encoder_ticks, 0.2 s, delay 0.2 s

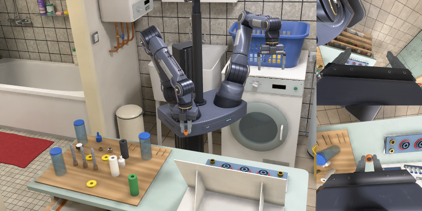R joints 42 -1 34 125 -24 56 55, 311 -291 201, 0 -1 -100, 76 65 -1, 22. L joints -32 -31 -16 116 -24 88 -19, 247 281 353, 17 -11 -98, 56 83 0, 110. Torso joints 588. Base. Camera 1595 -1024 1125, -80 37 -47, 46 89 -8
2528,2033,2437,3465,1777,2688,2673,22,1686,1697,1868,3370,1778,3055,1835,110,588,0,0,2048

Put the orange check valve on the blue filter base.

2386,2256,2478,3382,1616,2698,2961,14,1686,1697,1868,3369,1778,3055,1835,110,588,0,0,2048
